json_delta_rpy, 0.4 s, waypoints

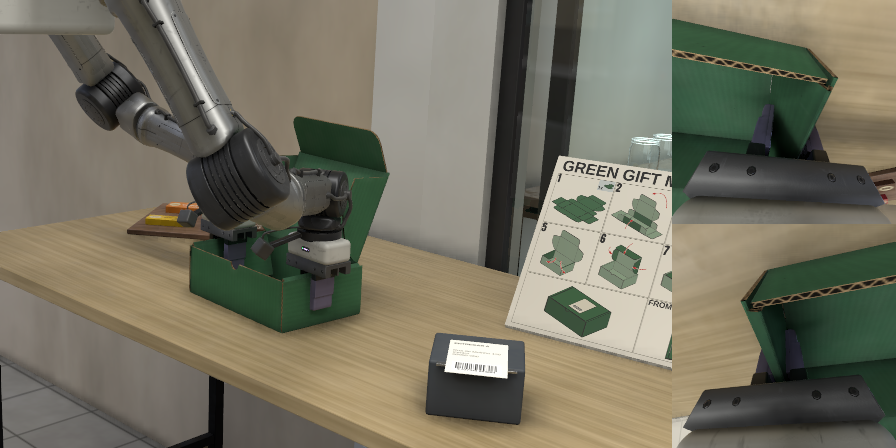R 389 -219 42, 0 0 -100, -16 99 0, 8. L 351 15 47, 0 0 -100, -16 99 0, 26. Base. Camera -423 -1490 532, 54 81 -24, 84 -54 4

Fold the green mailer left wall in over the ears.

{"right": {"position": {"x": -0.4, "y": 0.2, "z": -0.2}, "rotation": {"roll": 0.0, "pitch": 0.1, "yaw": 0.0}, "grip": 0.00}, "left": {"position": {"x": -2.0, "y": 8.7, "z": -6.1}, "rotation": {"roll": 0.0, "pitch": -0.1, "yaw": 0.1}, "grip": 0.00}}
